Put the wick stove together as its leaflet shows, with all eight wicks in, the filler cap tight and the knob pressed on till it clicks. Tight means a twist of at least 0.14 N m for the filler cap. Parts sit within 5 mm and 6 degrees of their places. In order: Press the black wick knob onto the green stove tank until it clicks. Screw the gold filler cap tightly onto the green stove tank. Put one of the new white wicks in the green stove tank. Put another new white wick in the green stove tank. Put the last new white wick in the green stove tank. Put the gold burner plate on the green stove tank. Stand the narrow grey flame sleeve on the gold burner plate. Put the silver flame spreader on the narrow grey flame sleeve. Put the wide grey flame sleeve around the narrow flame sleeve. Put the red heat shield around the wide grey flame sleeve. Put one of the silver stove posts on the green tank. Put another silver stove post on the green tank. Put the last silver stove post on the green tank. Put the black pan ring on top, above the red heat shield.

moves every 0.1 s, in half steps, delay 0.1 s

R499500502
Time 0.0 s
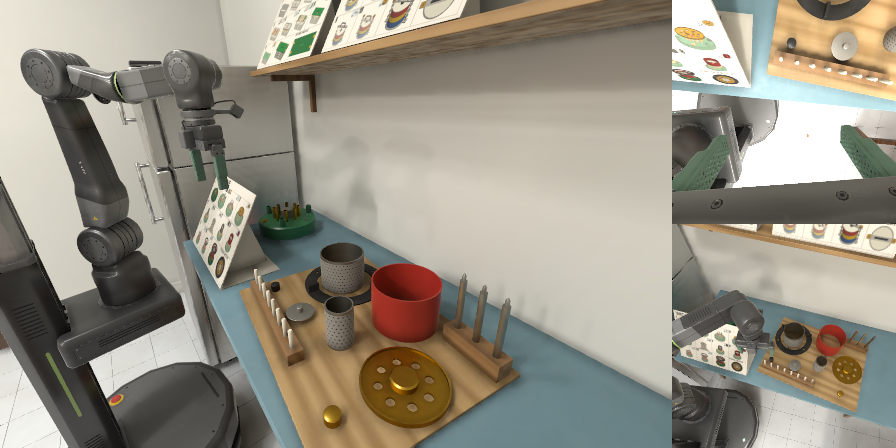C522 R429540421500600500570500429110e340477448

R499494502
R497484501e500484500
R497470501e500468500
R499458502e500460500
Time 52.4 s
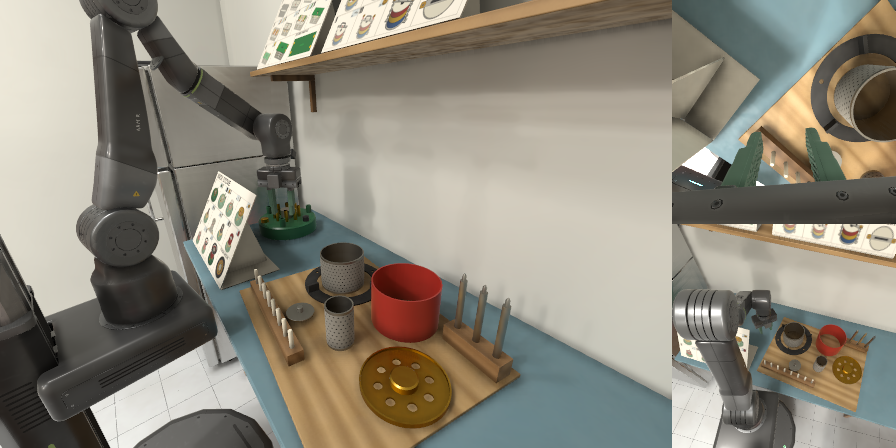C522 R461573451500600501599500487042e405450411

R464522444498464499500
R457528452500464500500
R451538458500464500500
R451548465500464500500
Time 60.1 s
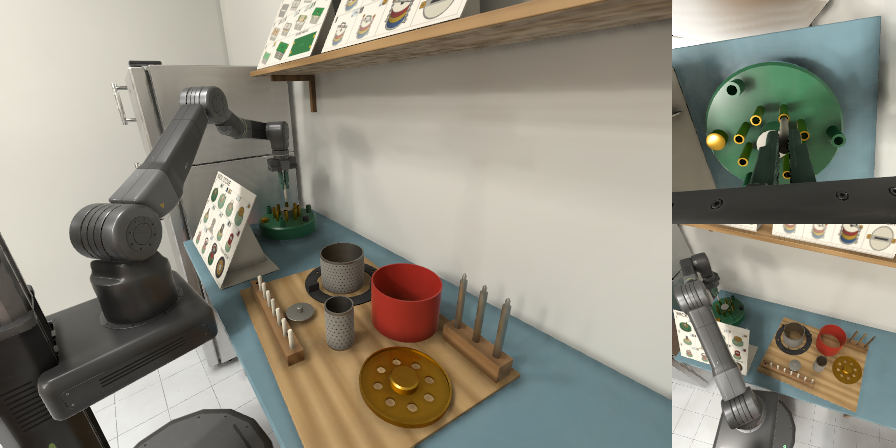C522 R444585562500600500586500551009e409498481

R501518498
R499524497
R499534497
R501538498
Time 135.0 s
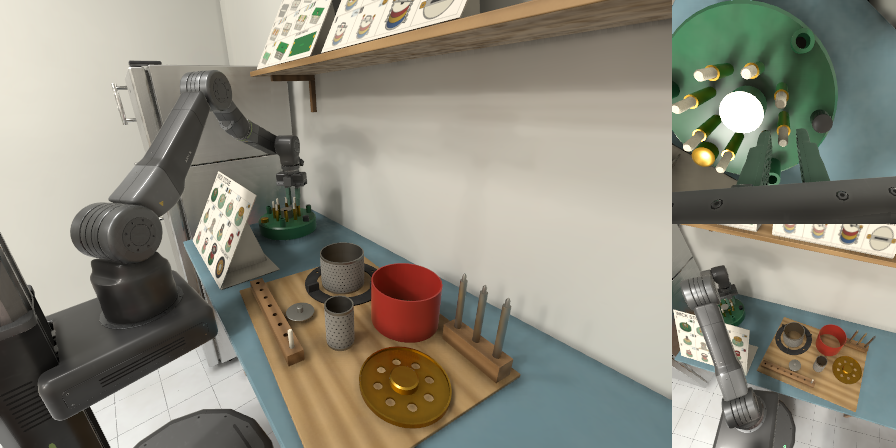C522 R455593541500600500597500476024e415487471

R508478458
R511488428
R515498404
R517504392
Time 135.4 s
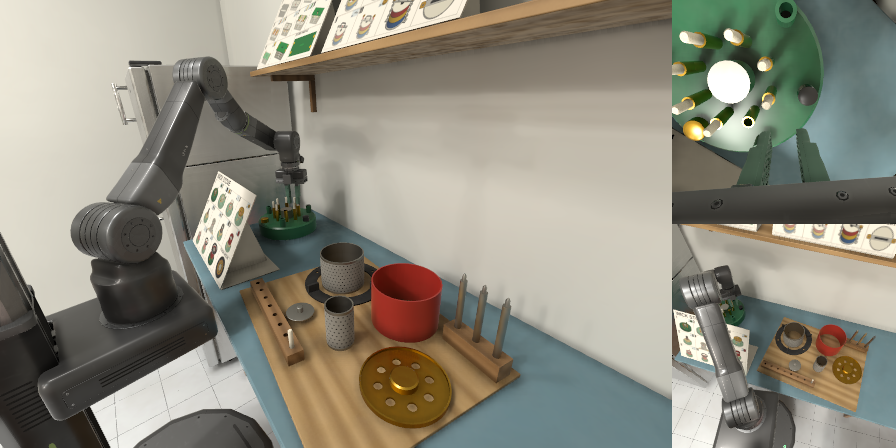C522 R458590527500600500597500476024e416479463

R518508390
R518510390
R518512390
R518512390
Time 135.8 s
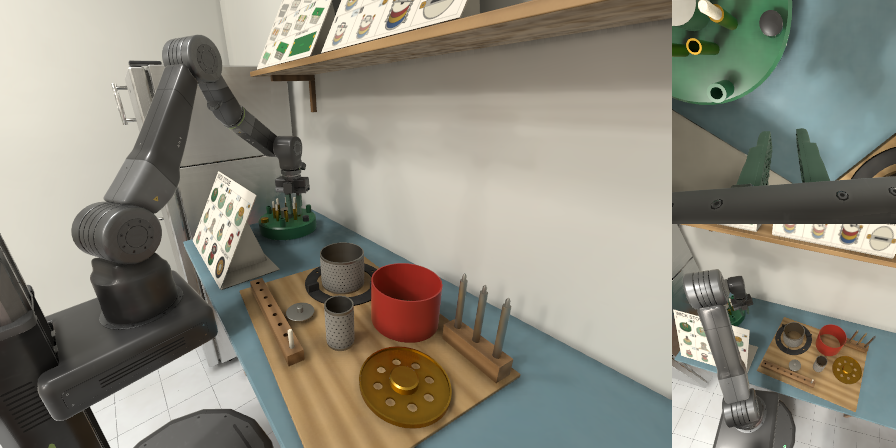C522 R462593503500600500597500476024e418470452

R520510389
R520508389
R518508390
R517508392
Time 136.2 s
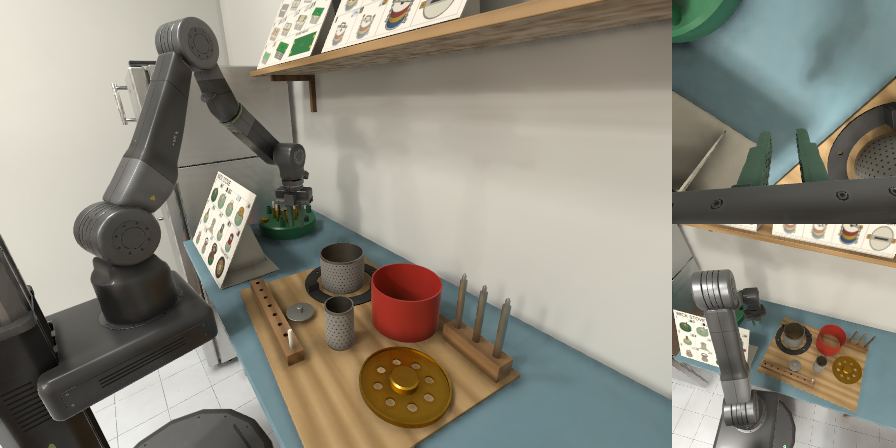C522 R466595482500600500597500476024e421466444

R518510390
R516510389
R511510390
R507510391
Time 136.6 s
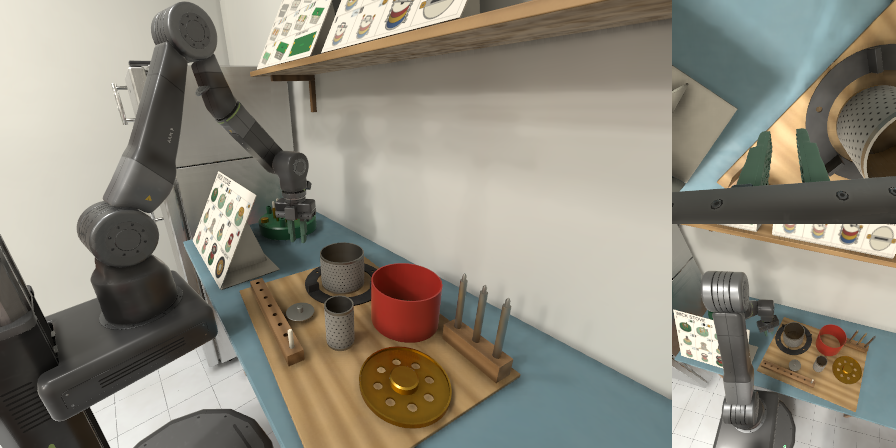C522 R470597458500600500597500476024e425462433

R505512390
R505508390
R505504390
R504502387
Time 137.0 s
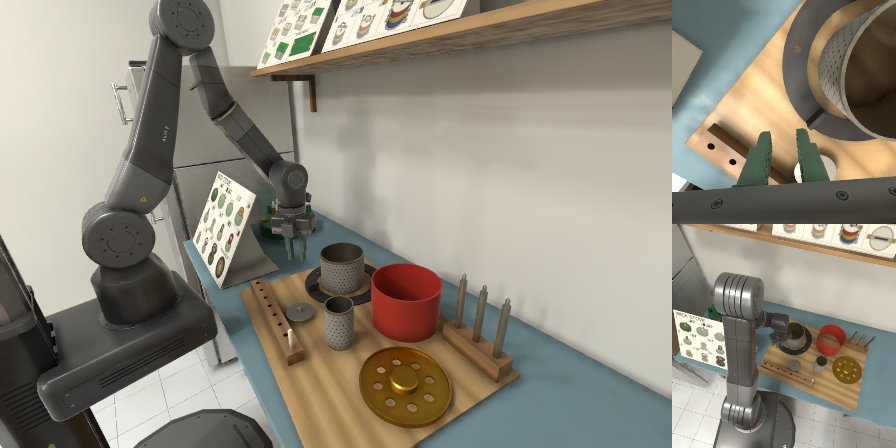C522 R471600434500600500597501476024e428460423

R504500387
R505498390
R505498390
R507496391
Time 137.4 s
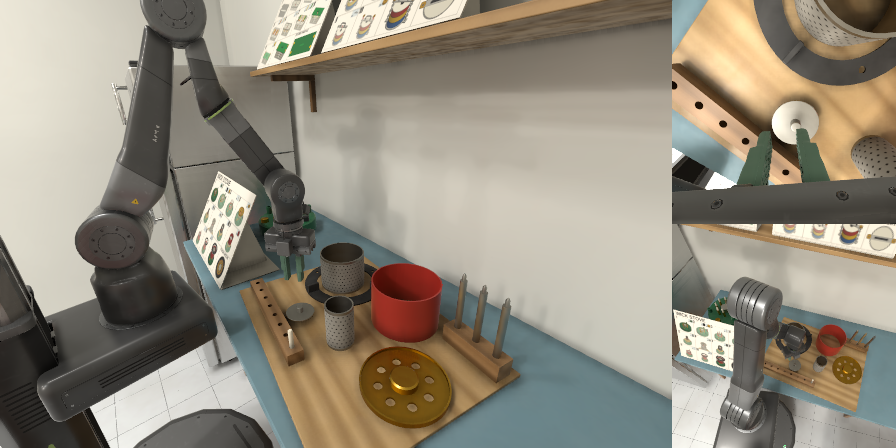C522 R473600406500600501597501476024e432458408

R507498391
R505498390
R505500396
R507504410
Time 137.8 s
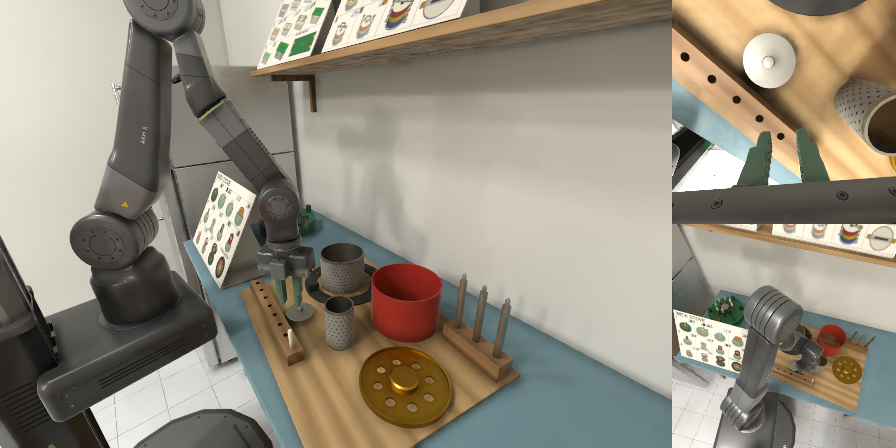C522 R474600383500600501597500476024e435458395

R506508432498500499500
R504510457
R501508479
R500504494
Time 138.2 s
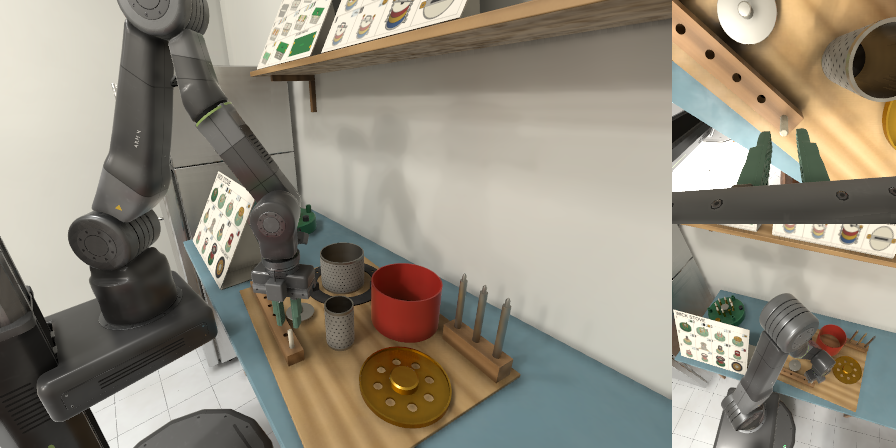C522 R475602372500600500597500476024e439460389

R498500499
hold
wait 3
R499500504
R498500506
